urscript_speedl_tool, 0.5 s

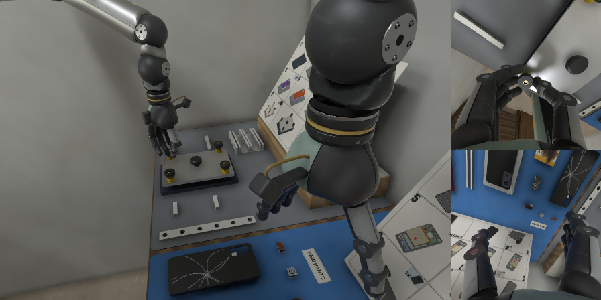R 100 271 225, 0 100 0, -57 0 82, 126, tips 0 -75 145, 23 74 147, 0 74 147, -23 74 147. L -181 397 656, 0 100 0, 67 0 -74, 21, tips 0 19 145, 23 -12 145, 0 -19 147, -23 -13 145. Base. Camera 464, -3 53 85, 100 5 0

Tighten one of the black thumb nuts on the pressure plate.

speedl(in_tool([0.000, 0.000, 0.000, 0.00, 0.00, 0.00]), a=5) # right
rq_move(0) # right
set_thumb([0.000, 0.000, 0.000]) # right
set_index([0.000, 0.000, 0.000]) # right
set_middle([0.000, 0.000, 0.000]) # right
set_ring([0.000, 0.000, 0.000]) # right
speedl(in_tool([0.001, 0.001, 0.002, 0.01, 0.00, 0.93]), a=5) # left
rq_move(209) # left
set_thumb([0.000, 0.021, 0.007]) # left
set_index([0.000, -0.002, 0.000]) # left
set_middle([0.000, -0.018, 0.006]) # left
set_ring([0.000, 0.000, 0.000]) # left
set_base([0.000, 0.000, 0.000])
